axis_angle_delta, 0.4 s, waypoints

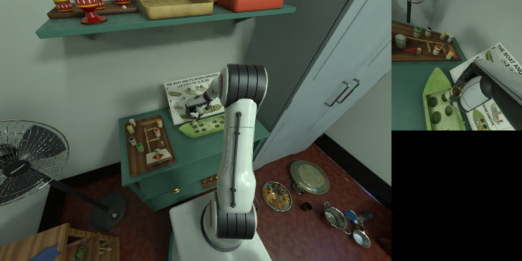R 665 -104 108, 0 0 -100, 71 70 0, 14, tips 22 42 176, 22 90 178, 10 64 89, -15 61 79, -31 59 72. Base. Camera 15 128 788, 61 -23 -76, -35 -94 0

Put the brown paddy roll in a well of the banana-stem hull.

position: -0.2 0.1 -3.3; rotation: -0.35 -0.80 -0.49 0.4; gripper: 0.0; thumb: 0.1 1.8 -0.5; index: 0.3 -1.8 -0.5; middle: 0.0 -0.1 0.1; ring: 0.0 0.1 0.0; little: 0.1 0.0 0.0
base: 0.0 0.0 0.0
